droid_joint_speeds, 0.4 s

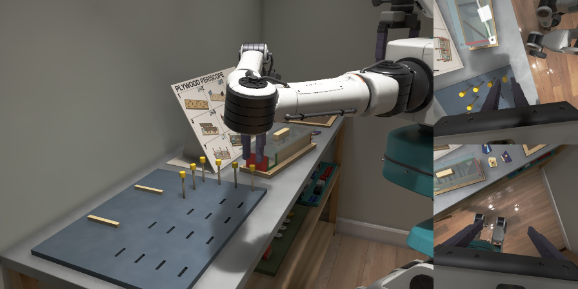R joints 112 40 -68 111 -59 115 -98, 336 -163 295, 0 0 -100, 0 -100 0, 128. L joints 94 89 -82 128 -83 99 -27, 316 380 115, 0 0 -100, -91 -40 0, 29. Torso joints 255. Base. Camera -465 907 483, 83 -45 -34, -48 -88 -2

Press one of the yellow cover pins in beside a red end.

[0.00, 0.00, 0.00, 0.00, 0.00, 0.00, 0.00, 0.00, -0.04, -0.05, -0.03, -0.06, -0.01, 0.00, -0.01, 0.78, 0.000, 0.000, 0.000, 0.000]
